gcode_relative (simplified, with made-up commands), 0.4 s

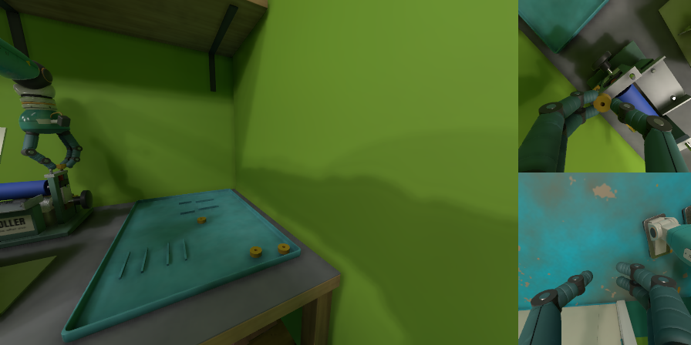R -83 -336 347, 0 0 -100, 34 94 0, 33, tips 0 -26 146, 12 24 147, -12 24 147. L 99 824 976, 6 1 -100, -87 -50 -6, 13, tips 0 15 143, 12 -17 145, -12 -14 145. Base. Head 46 11. Camera 170 67 1047, 68 70 -19, 72 -70 0

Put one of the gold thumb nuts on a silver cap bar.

T1 G91 G1 X0.0 Y0.0 Z0.0 A0.0 B0.0 C0.0 S33.2
T2 G91 G1 X0.1 Y-0.7 Z-1.3 A0.0 B0.0 C0.0 S0.0
